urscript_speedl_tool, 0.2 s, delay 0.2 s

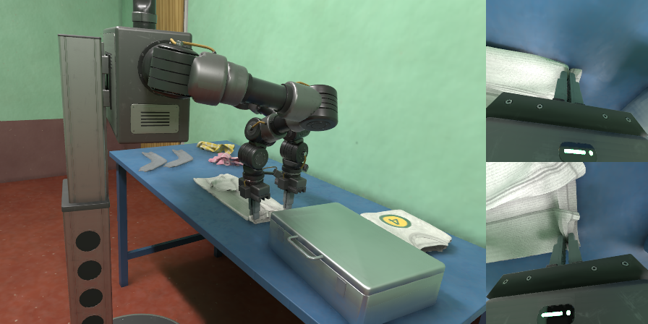R 78 517 1116, 11 99 8, 58 0 -82, 7. L 197 518 1199, 0 100 0, 59 0 -81, 3. Base. Camera 541, 2 29 96, 100 -8 0

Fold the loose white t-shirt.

speedl(in_tool([0.008, -0.015, -0.054, -0.01, 0.00, 0.08]), a=5) # right
rq_move(240) # right
speedl(in_tool([-0.002, -0.013, -0.062, 0.03, -0.02, 0.07]), a=5) # left
rq_move(243) # left
set_base([0.000, 0.000, 0.00])
